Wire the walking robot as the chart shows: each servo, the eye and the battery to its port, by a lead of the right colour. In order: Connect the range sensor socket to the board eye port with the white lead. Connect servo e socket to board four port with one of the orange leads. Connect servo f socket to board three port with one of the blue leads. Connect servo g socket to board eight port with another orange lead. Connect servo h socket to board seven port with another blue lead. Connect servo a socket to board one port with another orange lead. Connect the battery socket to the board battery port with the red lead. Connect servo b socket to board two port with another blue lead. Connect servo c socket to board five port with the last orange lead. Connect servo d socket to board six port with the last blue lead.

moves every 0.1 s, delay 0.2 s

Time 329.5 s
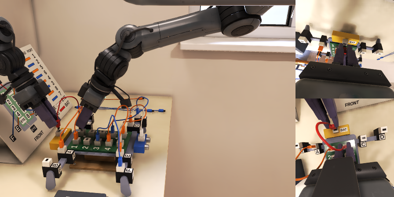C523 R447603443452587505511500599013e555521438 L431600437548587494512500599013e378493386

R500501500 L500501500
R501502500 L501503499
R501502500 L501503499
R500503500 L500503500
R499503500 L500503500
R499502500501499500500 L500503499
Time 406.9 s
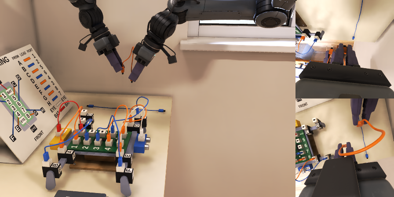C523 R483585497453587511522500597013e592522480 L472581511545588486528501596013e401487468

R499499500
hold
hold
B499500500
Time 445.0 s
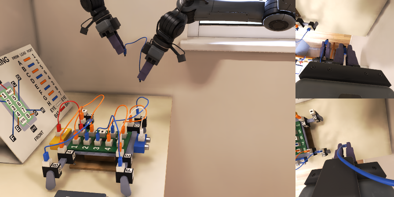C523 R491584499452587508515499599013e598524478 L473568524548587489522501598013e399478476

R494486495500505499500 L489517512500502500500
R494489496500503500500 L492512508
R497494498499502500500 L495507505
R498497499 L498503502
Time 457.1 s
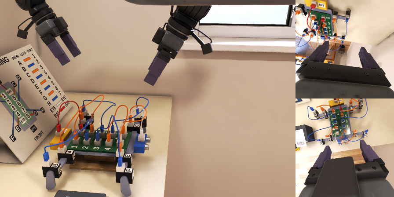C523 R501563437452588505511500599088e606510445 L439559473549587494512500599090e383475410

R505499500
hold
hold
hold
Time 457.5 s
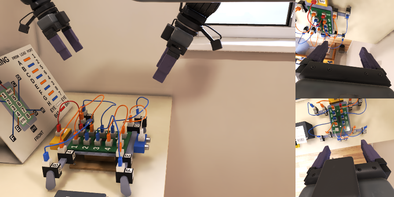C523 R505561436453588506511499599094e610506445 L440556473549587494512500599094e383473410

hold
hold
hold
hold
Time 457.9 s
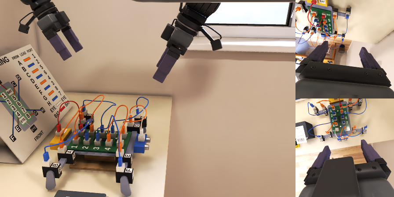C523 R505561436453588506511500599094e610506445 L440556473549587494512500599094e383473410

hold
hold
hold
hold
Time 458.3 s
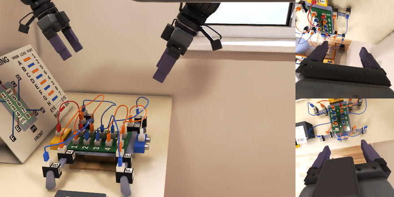C523 R505561436453588506511500599094e610506445 L440556473549587494512500599094e383473410

done
